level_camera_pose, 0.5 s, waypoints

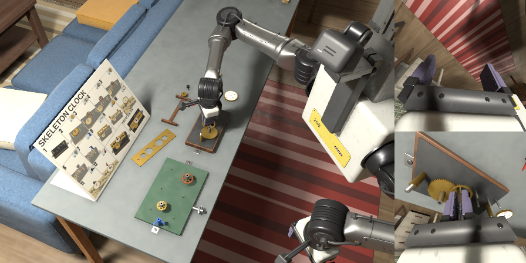R 45 1082 878, 0 100 -1, -31 0 95, 11. L 269 860 290, 0 100 0, -36 0 93, 94. Base. Camera 1946, 0 80 60, 100 0 0
R511771470500600499469500595011 L567715322500600500464500593094 B500500500

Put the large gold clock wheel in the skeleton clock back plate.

R511771470499600500469500595027
